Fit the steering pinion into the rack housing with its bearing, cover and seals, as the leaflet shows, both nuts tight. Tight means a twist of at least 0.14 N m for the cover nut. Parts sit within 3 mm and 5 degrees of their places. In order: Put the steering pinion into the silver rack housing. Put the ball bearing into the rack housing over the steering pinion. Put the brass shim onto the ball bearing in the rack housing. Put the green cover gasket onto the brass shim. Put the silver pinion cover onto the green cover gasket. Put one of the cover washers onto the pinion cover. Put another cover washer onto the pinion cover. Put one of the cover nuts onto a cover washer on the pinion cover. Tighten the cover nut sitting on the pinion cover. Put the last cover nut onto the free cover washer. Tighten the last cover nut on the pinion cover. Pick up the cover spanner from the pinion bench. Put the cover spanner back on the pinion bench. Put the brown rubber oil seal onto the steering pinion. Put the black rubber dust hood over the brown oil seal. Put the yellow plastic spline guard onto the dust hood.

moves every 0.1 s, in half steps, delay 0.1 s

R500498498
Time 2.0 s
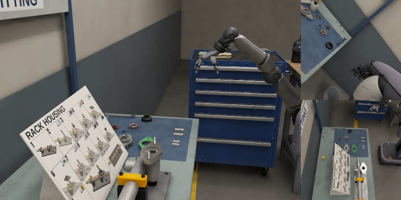C518 R566591620501600500403501525080t513490603i518589604m503589605r489590602e645596624

E498510
E492535
E485569
E479598
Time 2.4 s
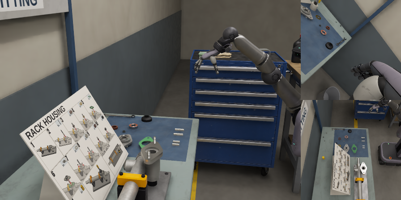C518 R566591620501600500403501525080t513490603i518589604m503589605r489590602e644596624

E476614
E476610
E481588
E488553
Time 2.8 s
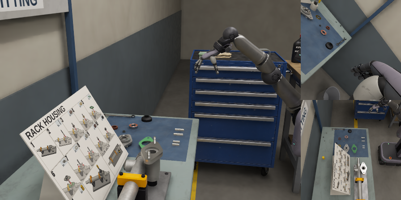C518 R566591620501600500403501525080t513490603i518589604m503589605r489590602e644596624

hold
hold
hold
hold
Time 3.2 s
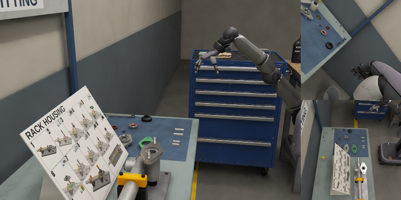C518 R566591620501600500403501525080t513490603i518589604m503589605r489590602e644596624

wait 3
R502494500e508488501
R502484500e508478501
R502472498e504470500
R500462498e500462500
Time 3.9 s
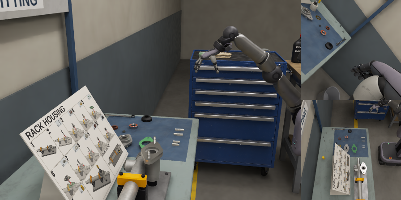C518 R566589620501600500403501525080t513490603i518589604m503589605r489590602e645595624

R500454498e492462499
R500444500e482468498
R500434498e484464496
R500436498e492456499
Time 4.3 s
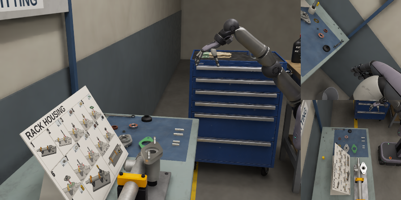C518 R566581620500600500403500525080t513490603i518589604m503589605r489590602e644588624

R500440498e498450500
R498442498e500448500
R498444498e500448500
R498444498e500446500
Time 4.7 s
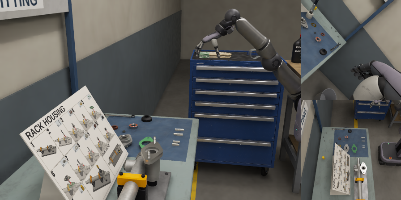C518 R566570620500600500403500525080t513490603i518589604m503589605r489590602e643580624

R498444498e500446500
R498444498e502446500
R500444498e502446500
R500440498e502446500
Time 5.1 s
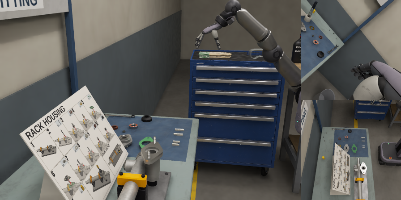C518 R566560620500600500403500525080t513490603i518589604m503589605r489590602e643570624

R500440500e500446500
R500442500e500446500
R498442498e500446500
R498444498e500446500
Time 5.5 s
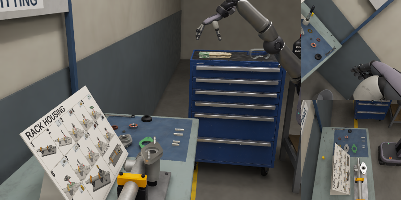C518 R566550621500600500403500525080t513490603i518589604m503589605r489590602e643560624

R498442498e500446500
R500444498e500446500
R500442498e500446500
R500444498e500446500
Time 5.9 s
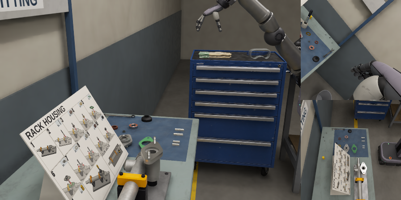C518 R566540620500600500403500525080t513490603i518589604m503589605r489590602e643550624

R498446498e500446500
R498452498e508438501
R498462498e520434504
R502472498e518452504
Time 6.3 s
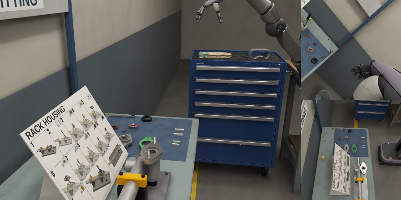C518 R565531620501600500403501525080t513490603i518589604m503589605r489590602e643539624

hold
hold
R500498500
Re500500500
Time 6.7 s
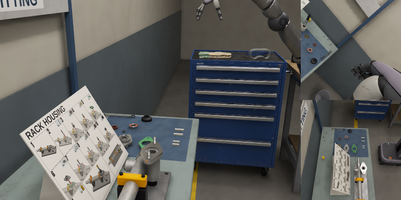C518 R566529620501600500403501525080t513490603i518589604m503589605r489590602e645533624

hold
hold
hold
B501502500
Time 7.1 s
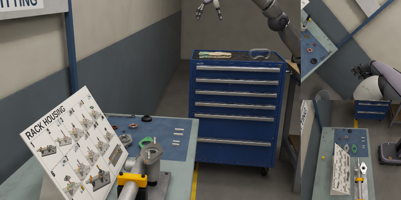C518 R566529620501600500403501525080t513490603i518589604m503589605r489590602e645533624

B504507500
B508514500
B512521500
B515527499
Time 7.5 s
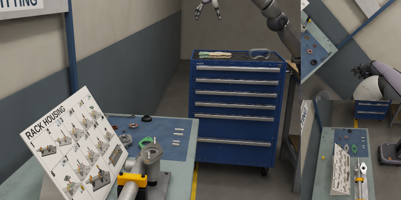C518 R563528618501600500403501525080t513490603i518589604m503589605r489590602e643533622

B518532499
B521537500
B524542500
B527547499
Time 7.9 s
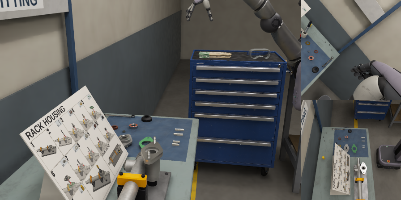C518 R551528605501600500403501525080t513490603i518589604m503589605r489590602e632533610

B529551499
B531554499
B532557499
B534559499
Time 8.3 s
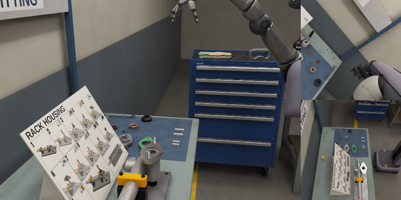C518 R532529586501600500403501526080t513490603i518589604m503589605r489590602e614533592

B535560499
B535561499
B535562499
B535562500
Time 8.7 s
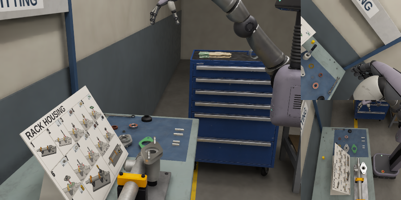C518 R510529565501600500403501526080t513490603i518589604m503589605r489590602e593533571

B534561500
B533559499
B532556499
B531553499
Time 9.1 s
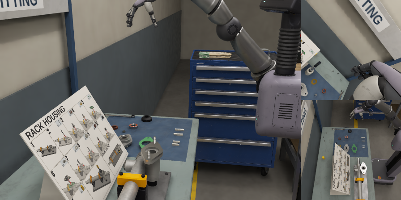C518 R489529543501600500403501526080t513490603i518589604m503589605r489590602e571533549

B529550499
B526546499
B524542500
B521537500
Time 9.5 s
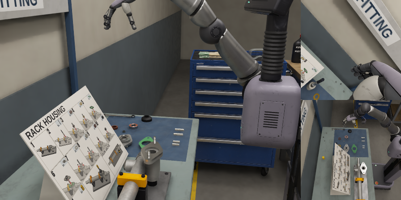C518 R471529526501600500404501526080t513490603i518589604m503589605r489590602e553533531

B518531499
B514525499
B511519500
B507513500
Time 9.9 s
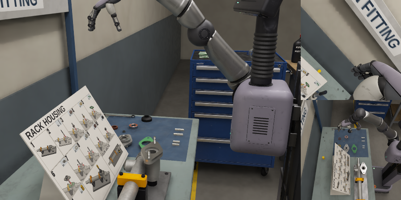C518 R461529515501600501404501527080t513490603i518589604m503589605r489590602e542533519

B504507500
B501502504
B500500516
B500500532
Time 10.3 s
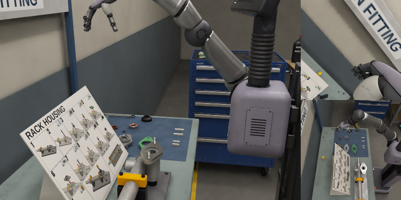C518 R459529512501600500403501526080t513490603i518589604m503589605r489590602e539533516

B500500547
B500500558
B500500565
B500500567
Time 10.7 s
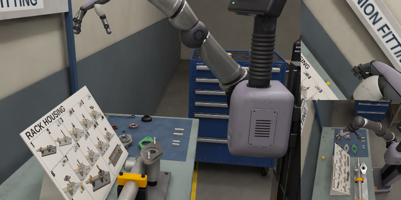C518 R455529491501600500401501511080t513490603i518589604m503589605r489590602e534533508

B500500565
B500500558
B500500547
B500500533
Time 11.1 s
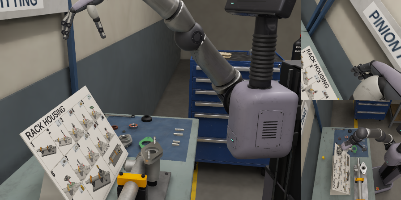C518 R455529465501600501400501492080t513490603i518589604m503589605r489590602e529533496

B500500517
hold
hold
hold
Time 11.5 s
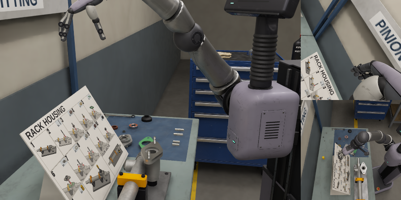C518 R456529459501600501401501487080t513490603i518589604m503589605r489590602e528533492

hold
hold
E489494
E463481
E429465
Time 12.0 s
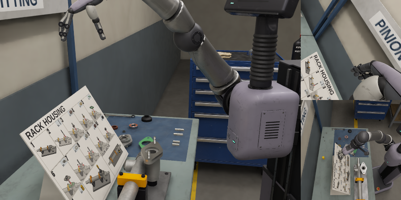C518 R456529459501600501401501487080t513490603i518589604m503589605r489590602e528533493

E400450
E385443
E388444
E410455
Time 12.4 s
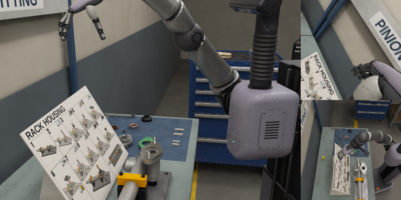C518 R456529459501600501401501487080t513490603i518589604m503589605r489590602e528533493

E444472
hold
hold
hold
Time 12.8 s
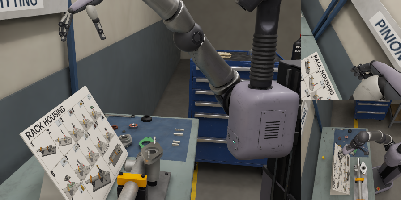C518 R456529459501600501401501487080t513490603i518589604m503589605r489590602e528533493

hold
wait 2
R501504522500502500500t500501500r500499500
R500512545500504500500t500506502i500497501m500498500
R502518563500506500500t500502501m500497500r500497500
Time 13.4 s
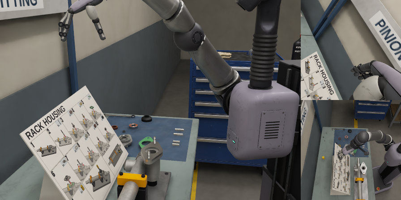C518 R455529460501600501401501488080t513490603i518589604m503589605r489590602e529532494

R503522575500508500500i500498501r500498500
R499526584500508500500t500501500i500498500m500498500r500498500
R497532595500508500500t500505501r500498500
R497536603500510500500t500502500i500501500m500498500
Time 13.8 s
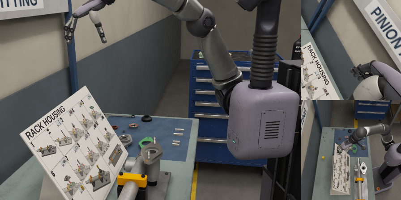C518 R455533473501600501400501492080t513493604i518586605m503587605r490587602e539523505

R497536603500510500500t500505501i500501500r500498500
R498534599500510502500t500515502i500496501m500495501r500497500
R495534595502510502500t500500499i500499499m500497500
R495536595502510500500t500498499m500497500r500497500
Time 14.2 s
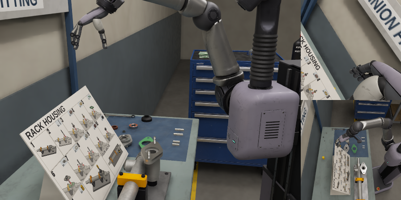C518 R454540492501600500400501498070t513500606i518583606m503584605r490584602e546519516

R493538596500510500500i500501499
R495540595500510500500t500504500i500499500m500498500r500496500e508504555
R495546587500510500500t500501500r500499500e504512571
R493556579500510500500t500506501i500497501m500498500r500495500e497520579
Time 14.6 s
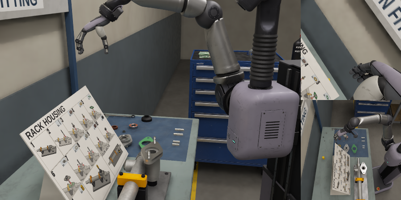C518 R453547510501600500400501504069t513500605i518581606m503581605r490581602e548519525

R490566574500510500500t501516500i500490501m500495500e494524575
R489572570502510500500t500502500i500498500r500495500e496524564
R487572569502510500500t500499499i500500499m500495500r500497500
R484572567502510500500t499496499i500502499m500495500r500496500
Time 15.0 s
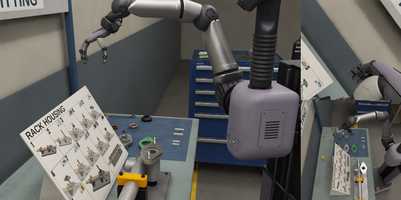C518 R451558525501600500401501511052t513510605i517574607m503576605r490576602e548523539

R487572552500508500500i500499499
R491574531t500502500i500497500m500497500r500497500
R493570514i500496500
R496568509t500501500i500499500
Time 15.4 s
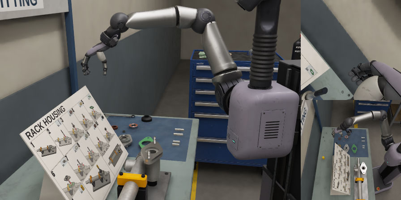C518 R448572535501600500401501516054t512507605i518575605m504572605r490572602e546526544

R497548505t501511499i500495500m500497499
R498526502t500501500i500499500m500499500
Rt500498500i500498500
Rm500501500
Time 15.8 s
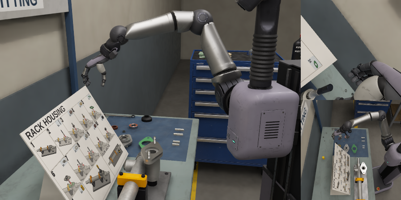C518 R447582537501600500401501516044t513513604i517571606m504569605r490571602e545527544

hold
Rt500499500
hold
R501496496
R503494495
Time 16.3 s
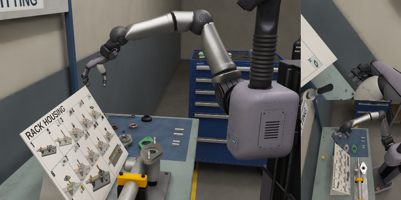C518 R447582537501600500401501516050t513508605i517571606m504570605r490571602e545527545

hold
hold
hold
R493518495t500501500i500499500m500499500r500499500
R488538491t500506500i500497500r500497500
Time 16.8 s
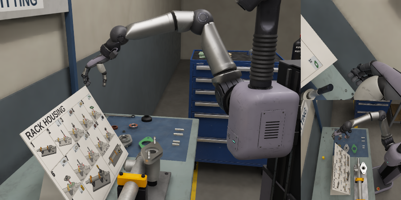C518 R448581537501600500401501516050t513508605i517571606m504570605r490571602e545527544

R483554489t500502500m500498500
R484556491t501512499i500493500m500496500e473512498
R490552494t500499500i500499500m500499500
R497548497i500501500
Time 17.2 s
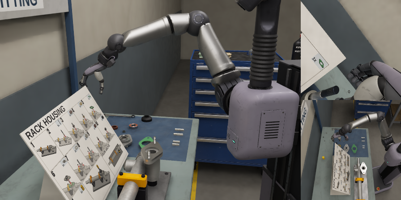C518 R445590535501600501401501516042t513513605i517567606m504568605r490568602e541528543

R502546498
R503544497
R503536497
R503526497
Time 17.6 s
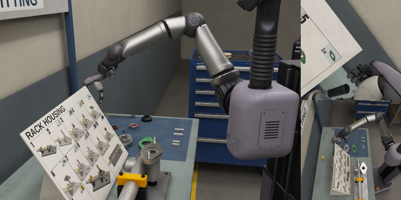C518 R444598535501600500401501516044t513511605i517568606m504568605r490568602e538529542

R502520498
R502518498
hold
hold
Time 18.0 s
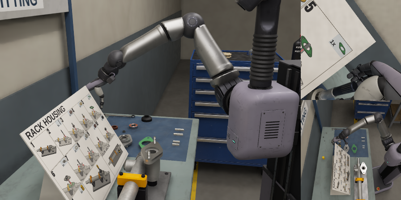C518 R445603535501600500401501516045t512511605i517568606m504568605r490568602e537530541

R502500498
Rt500504500i500496500m500496500r500496500
Rt500505500i500495500m500495500r500495500
Rt500505500i500495500m500495500r500495500
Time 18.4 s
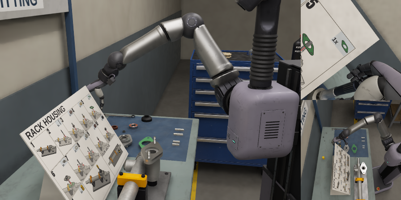C518 R445604535501600500401501516041t513512605i517566606m504566605r490566602e536530541

Rt500504500i500494500m500495500r500495500
Rt500504500i500494500m500495500r500495500
Rt500504500i500494500m500495500r500495500
Rt500505500i500494500m500495500r500495500
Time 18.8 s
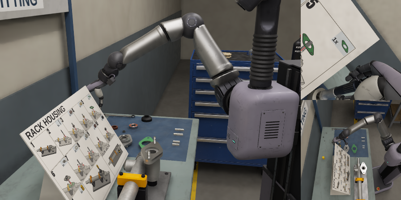C518 R445604535501600500401501516029t513517605i517559606m504560605r490560602e536530541

Rt500505500i500494500m500495500r500495500
Rt500505500i500494500m500495500r500495500
Rt500505500i500494500m500495500r500495500
Rt500505500i500493500m500495500r500495500
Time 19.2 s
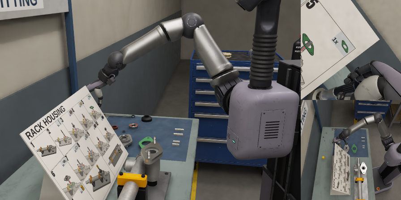C518 R445604535501600500401501516017t513523605i517552606m504554605r490554602e536530541

Rt500505500i500493500m500495500r500495500
Rt500502500i500498499m500495500r500495500
Rt501514495i500491496m500497498r500493500
Rt503528487i499485492m500494496
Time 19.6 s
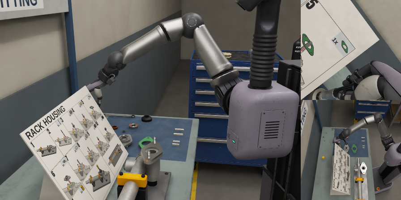C518 R445604535501600500401501516011t513525605i518547606m504550606r490548602e536530541

Rt505537480i498480490m500490494
Rt504531483i499485492m501486493
Ri499485492m501489495
Ri498481490m501491496r501494497
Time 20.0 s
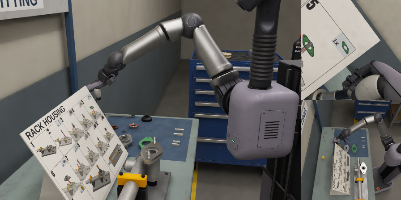C518 R444604534501600500401501515000t514540600i517544604m504547604r490544603e536530541

Ri499479490m500492497
Rt504521487
Ri498479489m500492497
Rt503518490i498481491r500497498
Rt502514494i499489496m501495498
Rt500496503i500509503m500508502r501492492
R507498503t499470506i503530502m500524504r502488477
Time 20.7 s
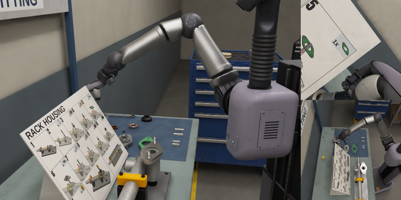C518 R444604534501600500401501515000t513541600i518544606m503546604r490541601e536530541

Rt497456504i502541498m501535503r503492464
Rt496455501m502534500r502499464
Rt498474498i500520496r500502479
Rt500486497i500510497m501511497
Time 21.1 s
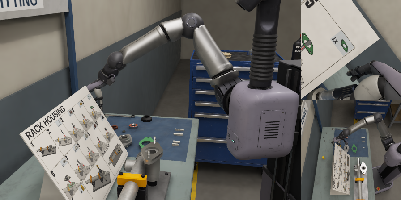C518 R445604535501600500401501516062t513504606i520579607m504579608r492532565e536530541

Rr499500496
Rt500504500i500497500m500498499
R502498500i500496500m500489500
R504498501t500513500i500494499m500487500
